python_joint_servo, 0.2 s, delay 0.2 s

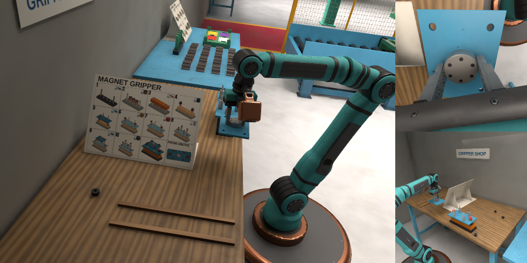R joints -10 -26 114 0 91 -84, 384 58 183, 1 1 -100, -100 -7 -1, 49. Base. Camera 623 1075 745, -9 -85 -52, -99 4 11
arm.servo_j([-0.172, -0.454, 1.994, 0.007, 1.595, -1.466])
arm.gripper.move(0.049)
base.move(0.000, 0.000, 0.000)

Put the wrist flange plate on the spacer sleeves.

arm.servo_j([0.175, -0.499, 1.980, -0.001, 1.664, -1.823])
arm.gripper.move(0.039)
